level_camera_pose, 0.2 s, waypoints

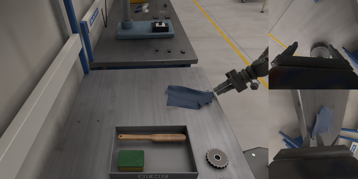R 389 615 689, -76 65 3, -65 -76 3, 20. L 597 552 -88, 0 100 0, -69 0 72, 110. Camera 1547, -3 65 76, 100 5 0
R597654422424565503435424503020 L649638228500600500431500572110

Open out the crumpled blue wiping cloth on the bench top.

R599649421428569508431428508040
